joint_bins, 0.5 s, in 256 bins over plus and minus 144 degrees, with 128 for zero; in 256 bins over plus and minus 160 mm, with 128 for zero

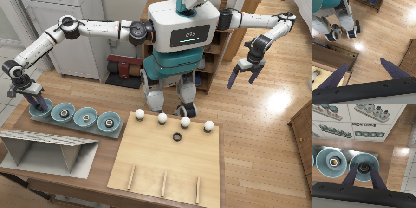R joints 61 109 -84 55 -70 78 -24, 132 -794 94, -1 0 -100, -51 -86 0, 45. L joints 99 65 -89 129 -81 94 -115, 344 250 162, 0 0 -100, 0 100 0, 128. Torso joints 307. Base. Camera 893 -443 935, -57 22 -79, 32 95 3

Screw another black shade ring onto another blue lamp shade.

128 128 127 128 129 127 128 70 128 128 128 128 128 128 128 255 128 128 128 128
